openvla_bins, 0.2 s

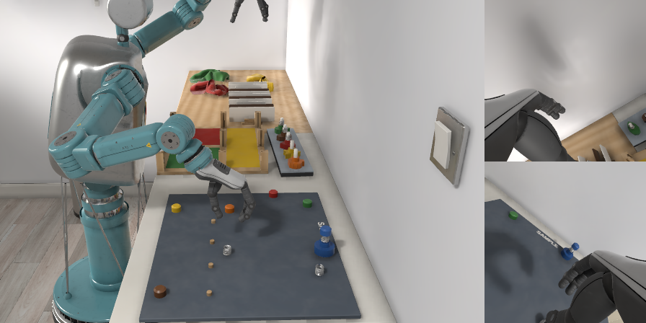R -26 117 1092, 4 91 41, 99 3 -15, 37, tips 15 21 125, 21 73 125, 4 73 125. L 24 -499 1700, 0 91 41, -97 10 -23, 96, tips 15 12 123, 21 -106 124, 4 -106 125. Base. Camera 652, 0 -91 -41

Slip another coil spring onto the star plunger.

125 143 122 128 128 128 98 128 128 128 128 128 128 128 128 128 128 128 128 128 128 128 255 128 128 128 128 128 128 128 128 128 128 128 128
